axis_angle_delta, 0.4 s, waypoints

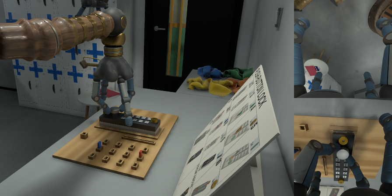R 686 9 74, 0 0 -100, 84 54 0, 27, tips 0 -23 178, 116 0 177, -1 23 179, -116 0 177. L 489 543 284, 0 0 -100, 0 -100 0, 195, tips 0 110 179, 110 0 179, 0 -110 179, -110 0 179. Camera 839 -767 402, -5 94 -34, 100 7 3

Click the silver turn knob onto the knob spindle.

right position: 0.0 0.0 0.2; rotation: -0.01 0.95 0.31 0.1; gripper: 1.2; thumb: 0.0 0.6 -0.3; index: 0.0 0.0 0.0; middle: 0.0 -0.8 -0.4; ring: -0.1 0.0 0.0
left position: 0.0 0.0 0.0
